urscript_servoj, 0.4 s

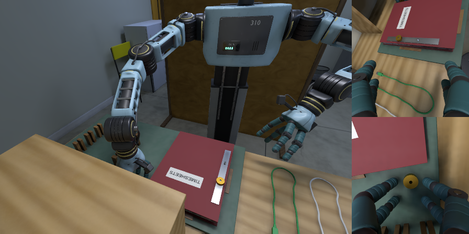R joints 72 35 -91 45 -93 72 -146, 591 -346 26, 0 0 -100, 92 -39 0, 40, tips 19 -28 131, 19 28 131, -19 28 131, -19 -28 131. L joints 70 59 -89 117 -105 38 -126, 477 80 140, 33 -59 -74, -93 -5 -37, 112, tips 18 66 131, 19 -66 131, -19 -67 131, -19 66 131. Torso joints 747. Base. Camera 901 -129 519, -80 -17 -57, -18 98 -5
servoj([1.2627, 0.6097, -1.5826, 0.7829, -1.6197, 1.2598, -2.5535]) # right
rq_move(164) # right
set_thumb([0.019, -0.028, 0.131]) # right
set_index([0.019, 0.028, 0.131]) # right
set_middle([-0.019, 0.028, 0.131]) # right
set_ring([-0.019, -0.028, 0.131]) # right
servoj([1.2268, 1.0250, -1.5518, 2.0447, -1.8296, 0.6638, -2.1990]) # left
rq_move(0) # left
set_thumb([0.018, 0.066, 0.131]) # left
set_index([0.019, -0.066, 0.131]) # left
set_middle([-0.019, -0.067, 0.131]) # left
set_ring([-0.019, 0.066, 0.131]) # left
set_torso([0.747])
set_base([0.000, 0.000, 0.0000])

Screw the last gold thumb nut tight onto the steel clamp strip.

servoj([1.2585, 0.6088, -1.5833, 0.7813, -1.6212, 1.2532, -2.5530]) # right
rq_move(187) # right
set_thumb([0.019, -0.024, 0.130]) # right
set_index([0.019, 0.023, 0.130]) # right
set_middle([-0.019, 0.023, 0.130]) # right
set_ring([-0.019, -0.024, 0.130]) # right
servoj([1.2266, 1.0246, -1.5519, 2.0443, -1.8306, 0.6634, -2.1989]) # left
set_base([0.000, 0.000, -0.0001])
